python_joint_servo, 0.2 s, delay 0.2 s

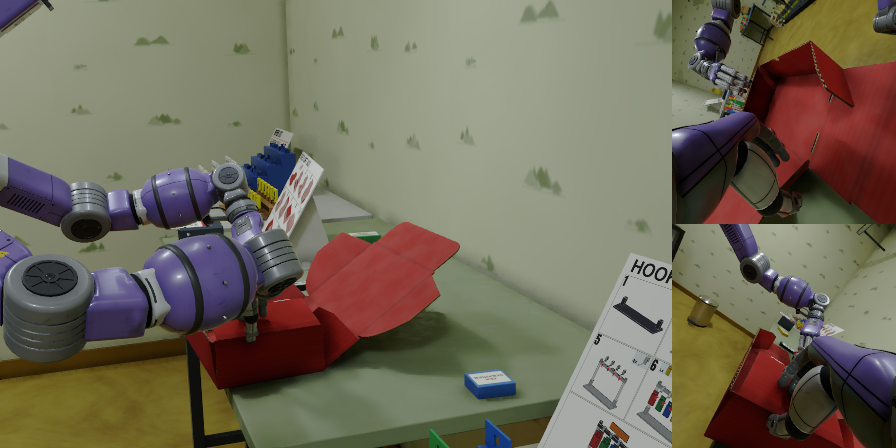R joints 81 42 -52 76 -63 69 107, 545 -123 896, 2 37 -93, 4 93 38, 37, tips 15 21 124, 21 73 126, 4 72 125, -13 73 122. L joints 80 26 -28 59 80 -84 -108, 639 174 870, 45 -15 -88, 31 95 0, 42, tips 15 -19 124, 21 -75 126, 4 -76 125, -13 -77 122. Torso joints 407. Base. Camera 344 -1295 1305, 28 94 -21, 96 -29 -3
right.servo_j([1.418, 0.740, -0.913, 1.324, -1.100, 1.210, 1.865])
right.gripper.move(0.037)
right.move_thumb(0.015, 0.021, 0.124)
right.move_index(0.021, 0.073, 0.126)
right.move_middle(0.004, 0.072, 0.125)
right.move_ring(-0.013, 0.073, 0.122)
left.servo_j([1.396, 0.456, -0.481, 1.027, 1.395, -1.461, -1.888])
left.gripper.move(0.042)
left.move_thumb(0.015, -0.019, 0.124)
left.move_index(0.021, -0.075, 0.126)
left.move_middle(0.004, -0.076, 0.125)
left.move_ring(-0.013, -0.077, 0.122)
torso.move(0.407)
base.move(0.000, 0.000, 0.000)

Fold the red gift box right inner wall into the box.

right.servo_j([1.414, 0.741, -0.913, 1.324, -1.100, 1.207, 1.863])
right.gripper.move(0.036)
right.move_index(0.021, 0.072, 0.126)
right.move_middle(0.004, 0.073, 0.125)
left.servo_j([1.397, 0.455, -0.481, 1.026, 1.395, -1.462, -1.889])
left.gripper.move(0.028)
left.move_thumb(0.015, -0.025, 0.124)
left.move_index(0.021, -0.066, 0.126)
left.move_middle(0.004, -0.068, 0.125)
left.move_ring(-0.013, -0.068, 0.122)
